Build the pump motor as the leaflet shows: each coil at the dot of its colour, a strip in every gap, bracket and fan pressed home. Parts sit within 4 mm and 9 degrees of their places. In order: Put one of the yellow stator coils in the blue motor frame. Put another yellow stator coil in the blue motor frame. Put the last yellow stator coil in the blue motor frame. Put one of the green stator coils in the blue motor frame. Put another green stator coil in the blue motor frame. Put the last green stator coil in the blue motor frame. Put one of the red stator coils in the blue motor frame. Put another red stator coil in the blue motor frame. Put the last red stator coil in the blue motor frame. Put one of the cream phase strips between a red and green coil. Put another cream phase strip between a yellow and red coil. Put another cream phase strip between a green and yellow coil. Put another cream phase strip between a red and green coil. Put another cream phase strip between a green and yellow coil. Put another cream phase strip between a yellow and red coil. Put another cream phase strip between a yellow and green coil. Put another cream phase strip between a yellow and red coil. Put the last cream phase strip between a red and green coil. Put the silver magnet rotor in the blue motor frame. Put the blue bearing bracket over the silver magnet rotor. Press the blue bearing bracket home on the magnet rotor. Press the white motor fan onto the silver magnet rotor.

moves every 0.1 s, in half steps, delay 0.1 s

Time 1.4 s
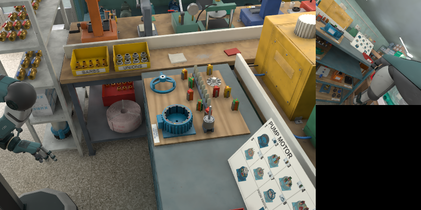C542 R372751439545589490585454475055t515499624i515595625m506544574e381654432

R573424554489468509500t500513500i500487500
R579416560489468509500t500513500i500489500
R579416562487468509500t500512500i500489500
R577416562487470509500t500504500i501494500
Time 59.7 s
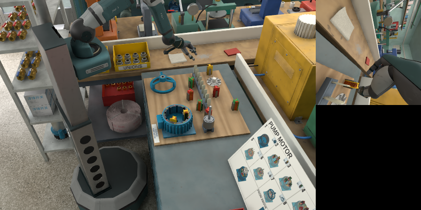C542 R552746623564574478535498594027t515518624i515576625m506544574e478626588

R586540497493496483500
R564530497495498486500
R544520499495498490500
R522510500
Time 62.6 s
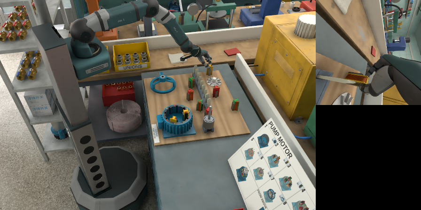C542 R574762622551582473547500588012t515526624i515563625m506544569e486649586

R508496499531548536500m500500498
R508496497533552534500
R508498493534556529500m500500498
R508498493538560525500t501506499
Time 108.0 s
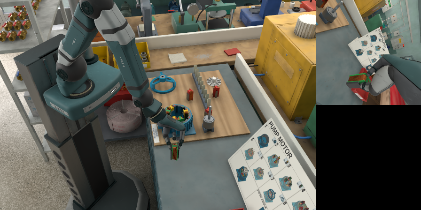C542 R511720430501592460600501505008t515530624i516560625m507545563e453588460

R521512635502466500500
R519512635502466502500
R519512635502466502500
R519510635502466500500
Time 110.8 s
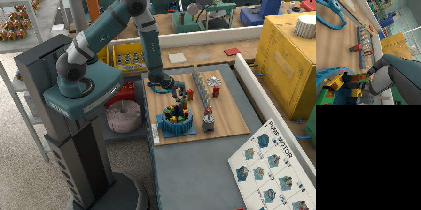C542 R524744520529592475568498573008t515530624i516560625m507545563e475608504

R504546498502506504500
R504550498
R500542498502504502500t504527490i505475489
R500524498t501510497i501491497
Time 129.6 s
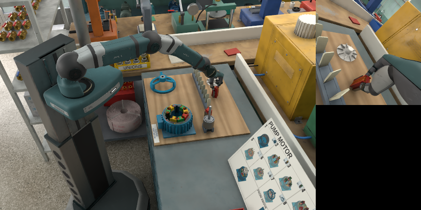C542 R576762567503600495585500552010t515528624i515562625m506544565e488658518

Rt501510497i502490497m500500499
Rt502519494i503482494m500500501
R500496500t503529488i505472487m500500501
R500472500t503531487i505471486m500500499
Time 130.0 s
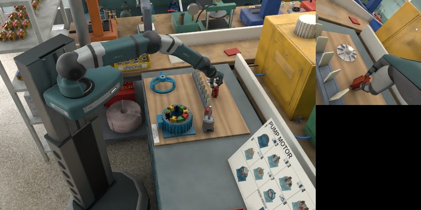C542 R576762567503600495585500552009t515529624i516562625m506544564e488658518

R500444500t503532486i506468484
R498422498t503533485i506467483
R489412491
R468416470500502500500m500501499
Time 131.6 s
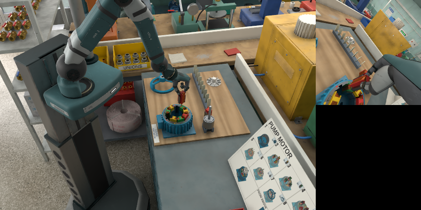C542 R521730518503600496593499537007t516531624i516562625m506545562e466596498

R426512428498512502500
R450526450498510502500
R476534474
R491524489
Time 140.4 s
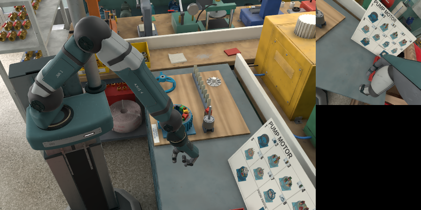C542 R516726414466594501593534488018t515524624i515569625m507543574e454596424

R500498502 B520501572
B522501576
B523502579
B522502578
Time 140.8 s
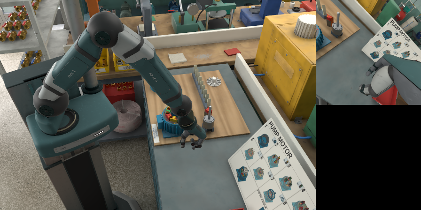C542 R525726434466594494594534509018t515524624i515569625m507543574e462596430

B521501575
B520501569
B519501565
B517501557
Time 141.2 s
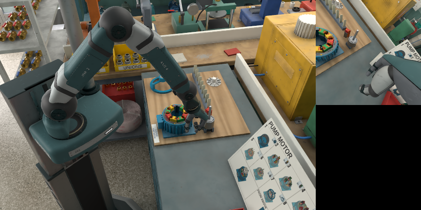C542 R530726455469594486589534529018t515524624i515569625m507543574e469596437

R500500500 B513501547
B510501535
B506500523
R500500498 B503500510
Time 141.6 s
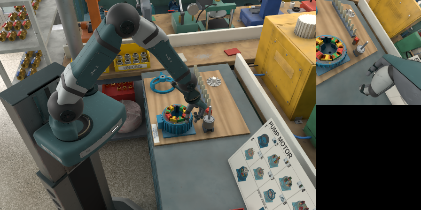C542 R530726467471594482585534540018t515524624i515569625m507543574e473596443

hold
hold
hold
R510500521502500496500t500497500i500503500
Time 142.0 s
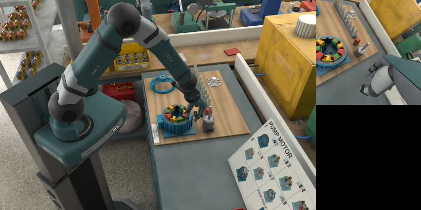C542 R530726468471594482585534541018t515524624i515569625m507543574e474596444

R524502544506498494500
R538502569507498489500
R547502587511498485500
R552504596513498485500
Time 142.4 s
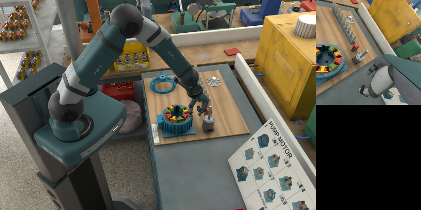C542 R537726479476596486586527543022t515521624i515572625m507544574e475598447

R552506602515498485500
R552508604517500483500
R555512606517500485500
R552522602517502485500
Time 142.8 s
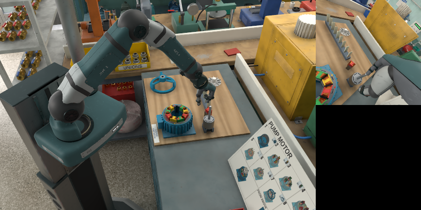C542 R549728501488599496588513546022t515521624i515572625m507544574e479606456

R548536595517502487500
R536552569513502489500
R521566542509500493500
R510580521506500496500
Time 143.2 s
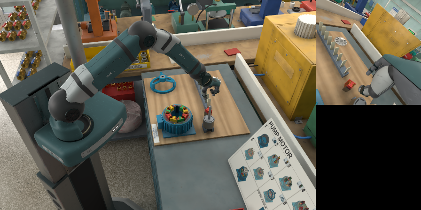C542 R558735517494600505589503546022t515521624i515572625m507544574e484620464

R502586506
R498574500
R498552498
R500528498
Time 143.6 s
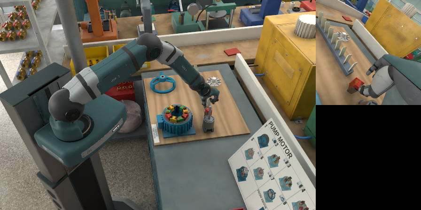C542 R559752520496600506589501546022t515521624i515572625m507544574e488634468

hold
hold
hold
R500514502498498498500
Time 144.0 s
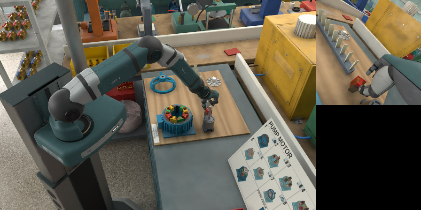C542 R559755520496600507589500546022t515521624i515572625m507544574e489636469

R498528502498496498500
R498532502498496498500
R500528500t500505500i500495500
R500516500
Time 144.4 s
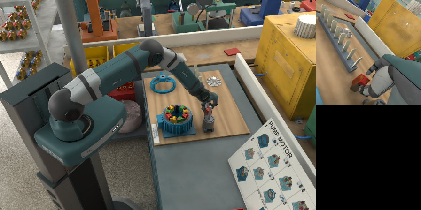C542 R559761521497600505588500548022t515521624i515572625m507544574e490640469

Ri500495500
Rt500503500i500495500
Rt500503500i500495500
Ri500495500
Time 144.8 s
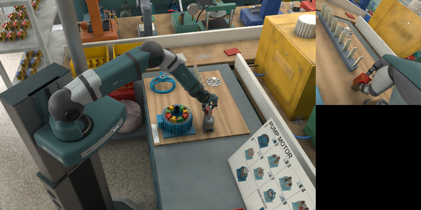C542 R559762521497600505588500548013t515526624i515566626m507544574e490642470

Rt500503500i500494500
Rt500503501i500499500
Rt500499500i500498499
Rt500503499i501494498m500500499
Rt501507498i502490497m500500497
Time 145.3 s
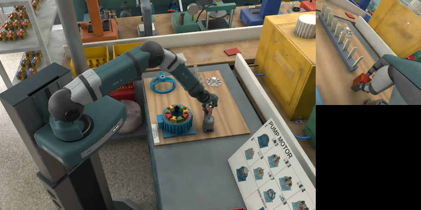C542 R559762521497600505588500548010t515528625i515563626m507544574e490642470

Rt501509498i502490498
R500500500498498500500t501509498m500500497
R498500502489484493500m500500497
R496500504481466485500i501491497m500500497
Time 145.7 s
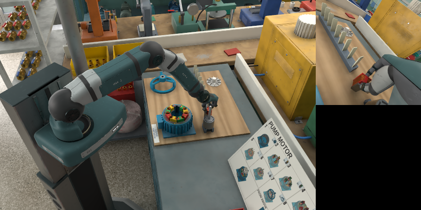C542 R559762521497600505587500549009t515528624i516561626m507544571e490642470

R494500504474454480500m500500497
R492500505472448474500
R490500505471444468500m500500497
R490502503473444462500
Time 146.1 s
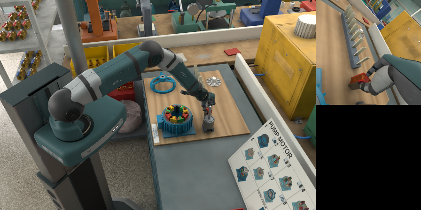C542 R559762521510599491572500570009t516528624i516561625m507544568e489642471

R490502501477448458500m500500497
R490504501478452456500
R492504499483460457500m500501497
R492504499489470461500
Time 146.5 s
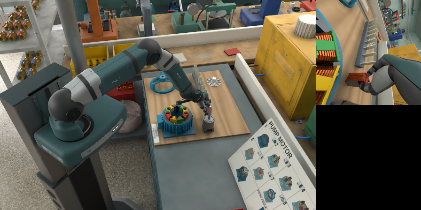C542 R558762521547586483534500594009t516528624i516561625m507544565e487642473

R494502498494484476500
R498500498497494492500
hold
hold
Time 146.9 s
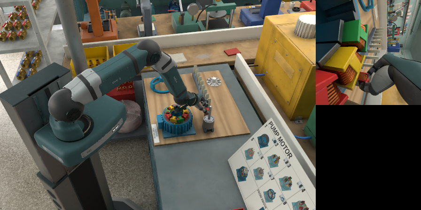C542 R558762521565575487520500598009t516528624i516561625m507545563e487643474

Rt500513496i501489496m500500501
R500496500t501523492i503478491m500500502
R500476500t503534485i506468484m500500501
R500450500t503534485i507467483
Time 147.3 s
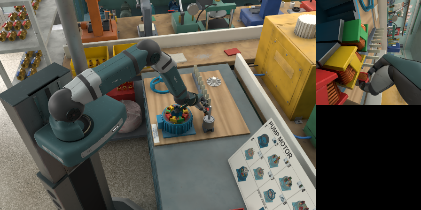C542 R558762521564575486520500598008t516529624i515560625m507545564e487643474

R500424500t503534485m500500499
R496410498i507466483
R480414500500498500500
R456426499500496502500
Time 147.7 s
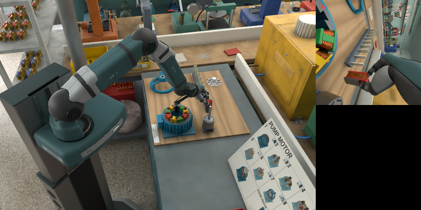C542 R557746521565575487520500598007t516530624i516560625m507545563e484631472

R424442500500492502500
R400454502498488502500
R386466501498486502500
R384476501498486502500
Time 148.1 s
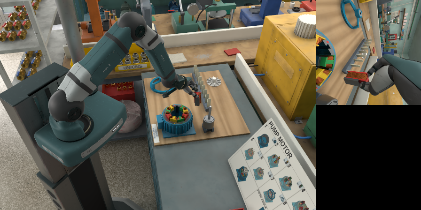C542 R540734522565576491513501599007t516530624i516560625m507545563e476615471

R392490501498486504500
R410500501498488504500
R440516503500492502500
R468526503
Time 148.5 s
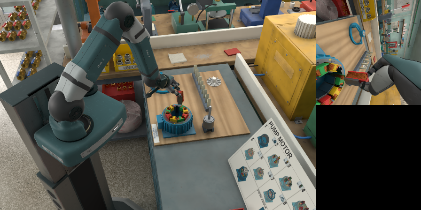C542 R519732522564577496504502600007t516530624i516560625m507545563e466607472

R488520501500498500500
R496506500
hold
hold
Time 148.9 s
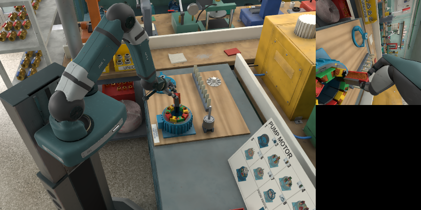C542 R516736522564577497502501600007t516530624i516560625m507545563e466609475

R494506500498496498500
R490516501496492494500
R492524499496494496500
R496526498498498498500
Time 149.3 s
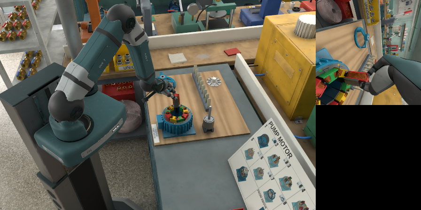C542 R515738523566575498499503600007t516530624i516560625m507545563e467610476

R500526500
R500522500
R498512498
hold
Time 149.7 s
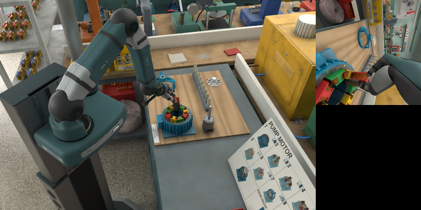C542 R515744523566575498499504600007t516530624i516560625m507545563e469615478

hold
R504522498500506506500
R508546497503512512500
R506552498503510512500
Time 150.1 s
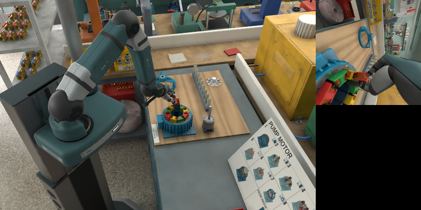C542 R515747522564577497501503600007t516530624i516560625m507545563e469617479

R502544496501508508500t502526490i505474488
R500526496500504504500t501509497i501491497
R498508498t501499500i500501500
Rt501497500i500503500
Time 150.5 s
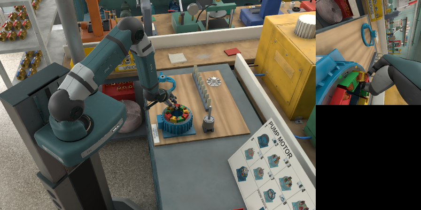C542 R516755522560580495506502600009t515529624i515561626m507545563e473624481

Rt501495500i500504500
Rt500494500i500508500m500498503
Rt500496500m500499507
Rt500499501i500504500
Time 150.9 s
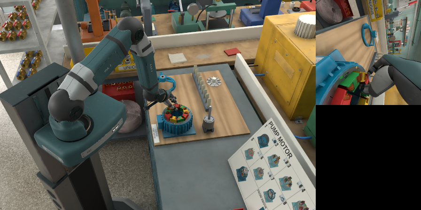C542 R516755522560580495506502600017t515524624i515567626m507544565e473624481

Rm499500506
Rt500502500m499500505
hold
hold
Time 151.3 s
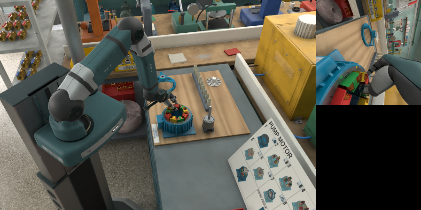C542 R516755522560580495506502600018t516524625i515570626m506543572e473624481

R502476500
R504454504m500500501
R516454525502498496500
R534468551501494492500t500504500i500495500
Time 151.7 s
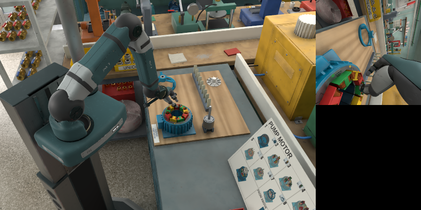C542 R517749523560580495506502600017t516525624i515570626m506543574e471620479

R556488578501490488500t500508499i501490498m500500499
R568504595501488484500t500503500i500496499m500501500
R572514603503488484500t500510498i501489497m500500499
R572518605503490484500t499499500i499501500m500500501
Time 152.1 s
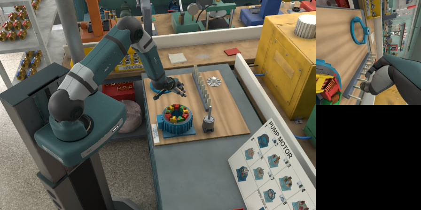C542 R530747540567574500498501600008t516530624i516563625m506543574e472624482

R570520605503490482500t501508498i501493498m500500499
R570520603503490482500t500495501i499506502m500500501
R566518599503490482500
R559516592503492484500
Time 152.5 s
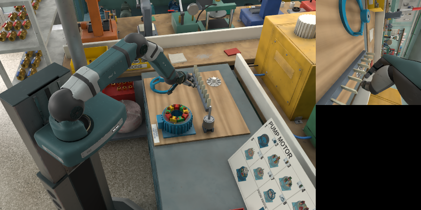C542 R546751562576565506491501600005t516533623i516561625m506543574e475643487

R546514573503494488500
R530510550503496490500
R512504527
hold
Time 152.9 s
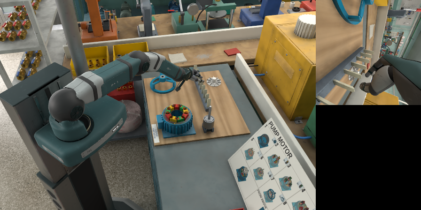C542 R555753575580559510488500599010t515529624i515565626m506543574e475664489

hold
hold
R498514502
R496528502500498498500
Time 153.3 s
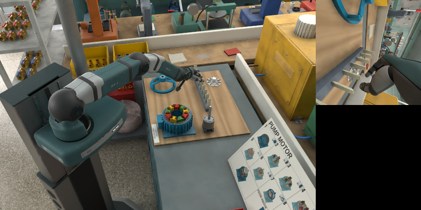C542 R556753577581558511487500599010t515529624i515565626m506543574e475665489

R496530500
R498524500
R498514500
R498506500
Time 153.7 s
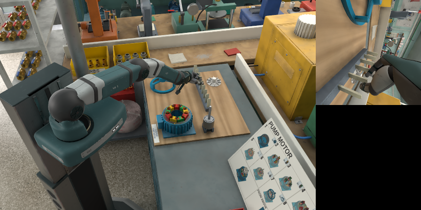C542 R555759577581558511486500599010t515529624i515565626m506543574e474672489

hold
Rt500505500i500494500
hold
Ri501494500
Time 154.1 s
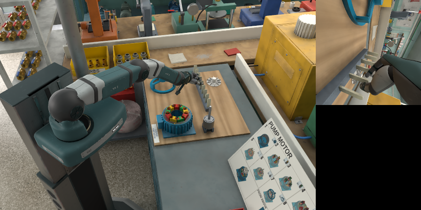C542 R555760577581558511486500599007t515531624i515562626m506543574e474673489

Rt500504500i501494500
Ri501494500
Rt499503500i500494499
Rt499504500i500495499
